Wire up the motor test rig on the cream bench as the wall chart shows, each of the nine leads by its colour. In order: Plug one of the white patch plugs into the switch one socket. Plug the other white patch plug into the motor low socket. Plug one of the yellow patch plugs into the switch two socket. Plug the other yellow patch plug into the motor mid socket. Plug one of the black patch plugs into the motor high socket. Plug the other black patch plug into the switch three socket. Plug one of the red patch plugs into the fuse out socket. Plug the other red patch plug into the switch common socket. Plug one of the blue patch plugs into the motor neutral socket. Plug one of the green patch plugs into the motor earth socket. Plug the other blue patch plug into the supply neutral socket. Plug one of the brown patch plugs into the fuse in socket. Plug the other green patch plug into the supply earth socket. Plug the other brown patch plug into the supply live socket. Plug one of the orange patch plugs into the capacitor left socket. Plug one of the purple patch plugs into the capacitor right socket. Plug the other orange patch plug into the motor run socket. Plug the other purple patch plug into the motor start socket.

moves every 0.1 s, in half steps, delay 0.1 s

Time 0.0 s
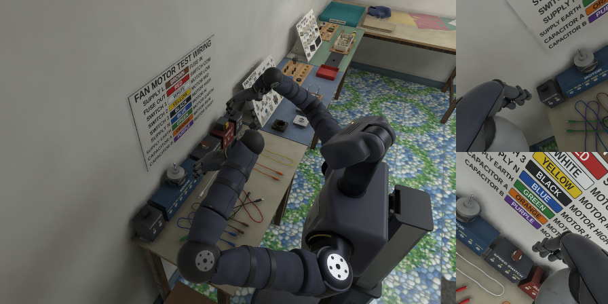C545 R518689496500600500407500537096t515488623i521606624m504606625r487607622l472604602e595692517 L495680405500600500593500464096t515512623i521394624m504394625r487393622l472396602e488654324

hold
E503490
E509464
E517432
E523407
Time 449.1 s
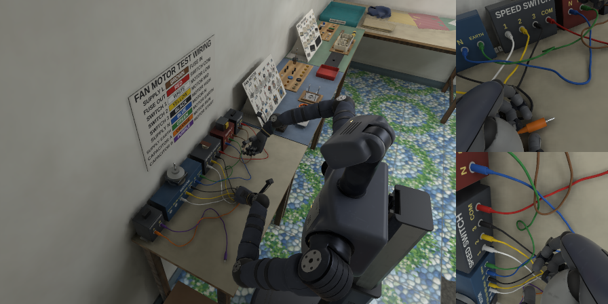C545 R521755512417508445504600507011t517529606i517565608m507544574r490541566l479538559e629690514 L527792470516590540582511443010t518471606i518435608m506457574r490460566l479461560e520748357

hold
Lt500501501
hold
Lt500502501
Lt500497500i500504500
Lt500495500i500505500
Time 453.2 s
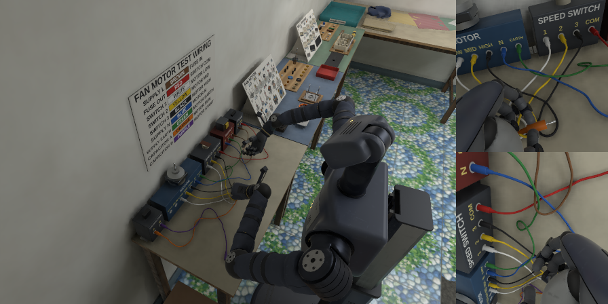C545 R521755512417508445504600507011t517529606i517565608m507544574r490541566l479538559e629689514 L520779466510590541596502472000t518465606i520444608m506455563r490457556l478458551e514741362

L469484482499468496500e490486510
L469488482497470494500e490484510
L468494481499470493500e493488507
L467496479500468494500e491488505
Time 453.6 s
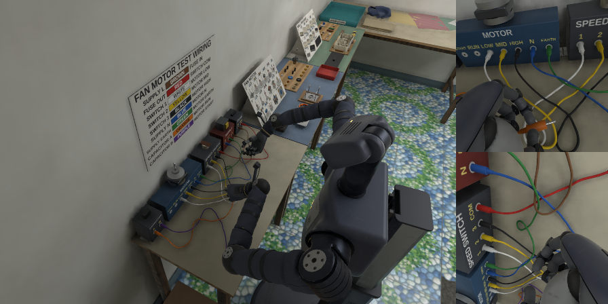C545 R521755512417508445504600507011t517529606i517565608m507544574r490541566l479538559e629690514 L513776463504591542600498495000t518465606i520444608m506455563r490457556l478458551e511738364

L467496477500468494500e486482505
L467494477499468493500e483478502
L465496472500470492500e482478501
L465496472500470492500e479480495
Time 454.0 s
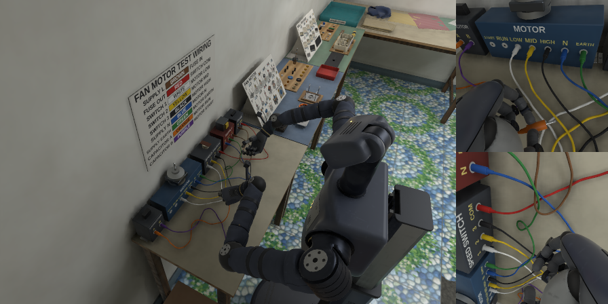C545 R521755512417508445504600507011t517529606i517565608m507544574r490541566l479538559e629689514 L505775458498590543598493519000t518465606i520444608m506455563r490457556l478458551e509734365

L462496469502470490500e480482494
L461494471503468492500e485488490
L460498472503468492500e487490490
L460500475503470492500e490494490
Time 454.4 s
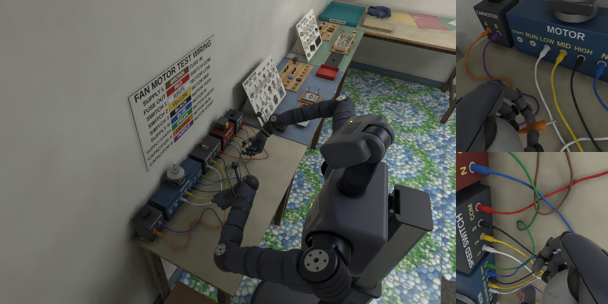C545 R521755512417508445504600507011t517529606i517565608m507544574r490541566l479538559e629690514 L497774451494590544590486542000t518465606i520444608m506455563r490457556l478458551e504731363

L458498476504470490500e495500489
L457500478506470492500e497504489
L451500478506470492500e497502489
L450500479506470492500e496502490
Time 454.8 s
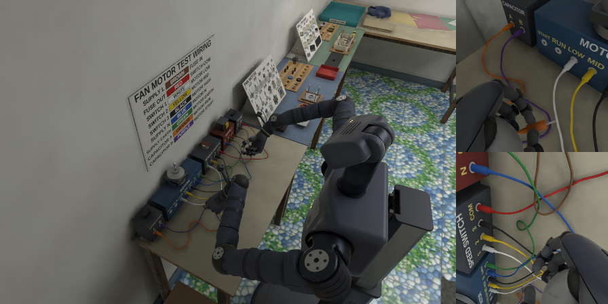C545 R521755512417508445504600507011t517529606i517565608m507544574r490541566l479538559e629689514 L487774446490588545577478560000t518465606i520444608m506455563r490457556l478458551e503730361

L444506485509470492500e497500494
L437512492509470492500
L429520496511472492500
L428526497511474492500
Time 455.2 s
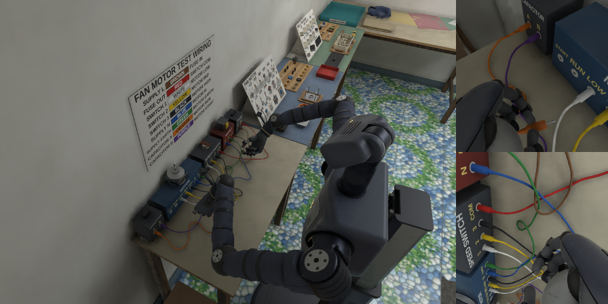C545 R521755512417508445504600508011t517529606i517565608m507544574r490541566l479538559e629689514 L474776443485586548560469574000t518465606i520444608m506455563r490457556l478458551e503730360

L434526497510478493500
L443520499509482495500e494484511
L458514499506486497500e489478508
L472508499504490499500e491484505
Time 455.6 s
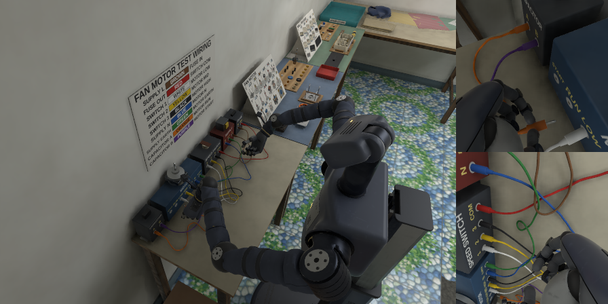C545 R521755512417508445504600507011t517529606i517565608m507544574r490541566l479538559e629689514 L460781443481584551545461580000t518465606i520444608m506455563r490457556l478458551e503729362

L486504500e496494501
Le499498499
hold
hold
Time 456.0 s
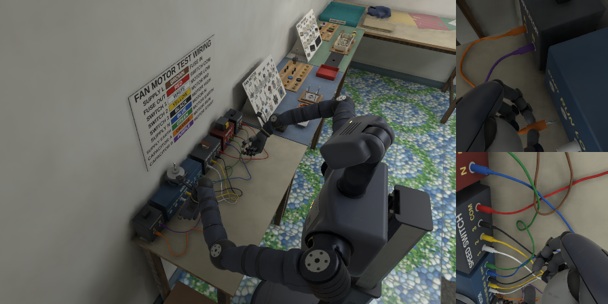C545 R521755512417508445504600507011t517529606i517565608m507544574r490541566l479538559e629690514 L457782443480583552543459581000t518465606i520444608m506455563r490457556l478458551e501727363

hold
L497500500499498499500
L494498500499496496500e497486508
L494494500499494496500e493480507
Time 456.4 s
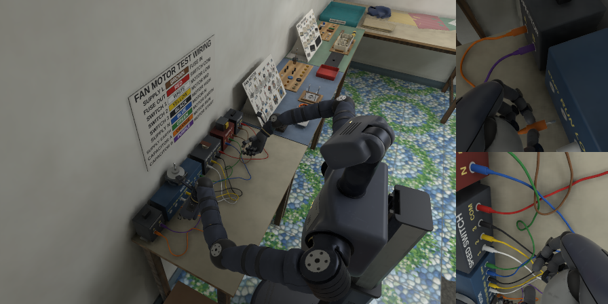C545 R521755512417508445504600508011t517529606i517565608m507544574r490541566l479538559e629690514 L456782443480584551541460582000t518465606i520444608m506455563r490457556l478458551e501726363

L492494497497494497500e493482507
Le497490506
hold
hold
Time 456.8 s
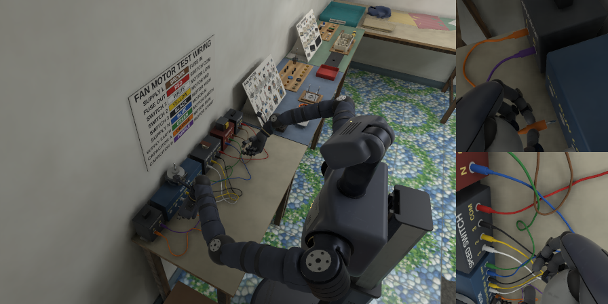C545 R521755512417508445504600507011t517529606i517565608m507544574r490541566l479538559e629690514 L455781443481585550538460583000t518465606i520444608m506455563r490457556l478458551e500723365

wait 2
L497498503
L494498503e494486503
L494498503e491482503
L496500501e494488503
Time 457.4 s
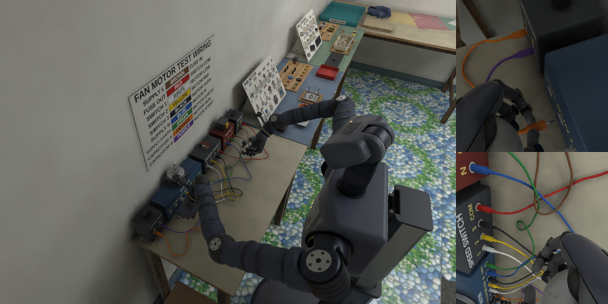C545 R521755512417508445504600507011t517529606i517565608m507544574r490541566l479538559e629690514 L455781443480584550538460583000t518465606i520444608m506455563r490457556l478458551e500722366

Le497490503
L499500501
L497500503e497488503
L496500501e494490503
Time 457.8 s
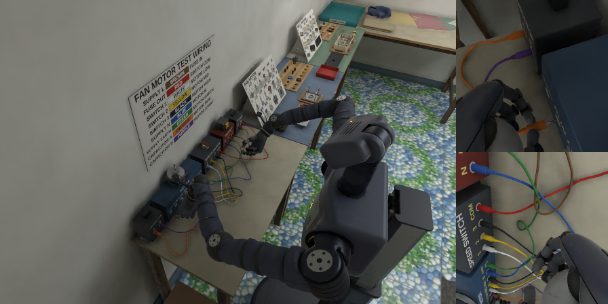C545 R521755512417508445504600508011t517529606i517565608m507544574r490541566l479538559e629689514 L454781443480585550538460583000t518465606i520444608m506455563r490457556l478458551e499719366

L496498501e499494501
L497500500
L499500501t502494498i500506497
L497500500
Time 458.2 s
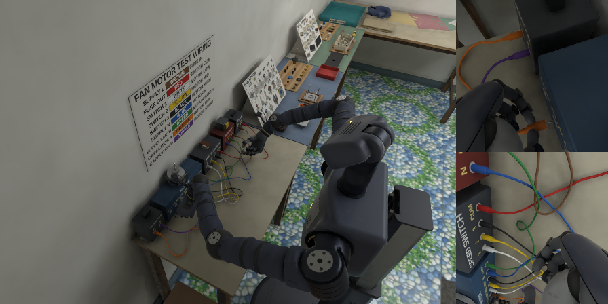C545 R521755512417508445504600508011t517529606i517565608m507544574r490541566l479538559e629690514 L453781444480585550538460583000t518465606i520444608m506455563r490457556l478458551e499718367

L496498501
L494498503
hold
L496498501
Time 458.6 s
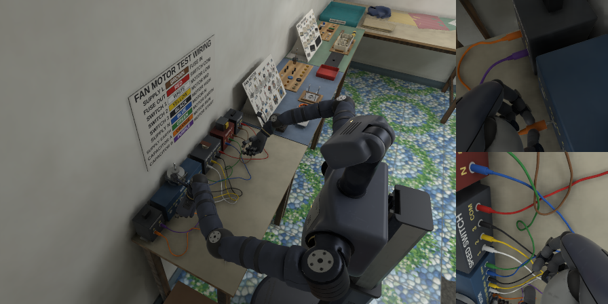C545 R521755512417508445504600507011t517529606i517565608m507544574r490541566l479538559e629690514 L453781444481585550538460583000t518465607i519444608m506455563r490457556l478458551e499718368

L494498503
hold
L501502499
hold
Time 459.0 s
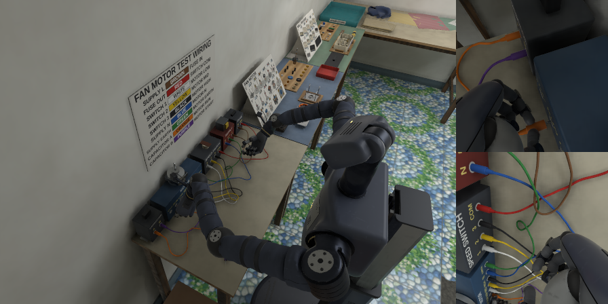C545 R521755512417508445504600507011t517529606i517565608m507544574r490541566l479538559e629690514 L452781445480585550538460583000t518465607i519444608m506455563r490457556l478458551e499717369

L500502497
hold
hold
hold
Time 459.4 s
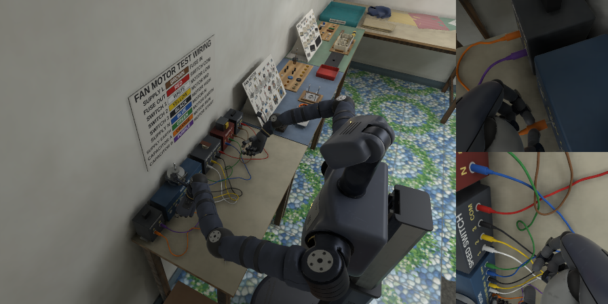C545 R521755512417508445504600507011t517529606i517565608m507544574r490541566l479538559e629690514 L452781444480584550538460583000t519465607i519444608m506455563r490457556l478458551e499718368

L499500499t501489494i502510494m500500501r500500501
Lt502482489i504516489l501501501
L497500500t502480487i504518487
Lt503479487i505519486l501500500
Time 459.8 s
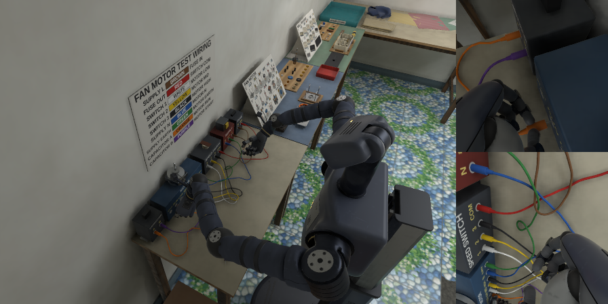C545 R521755512417508445504600507011t517529606i517565608m507544574r490541566l479538559e629690514 L452781445481585550538460583000t518465607i519444608m506455564r490457557l479459552e499717368

L496500498t503479486i505519485m500500499r500500499l500499499
L493500498
L492500500
L492502500
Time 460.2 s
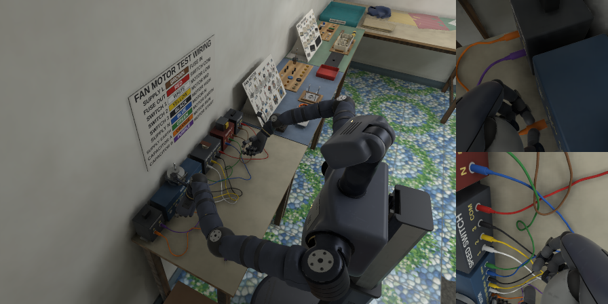C545 R521755512417508445504600507011t517529606i517565608m507544574r490541566l479538559e629690514 L452781445481585550539460583000t519465606i519444608m506455563r490457556l478458551e499717369

L490500501
L487500501
L486502503
L486500503
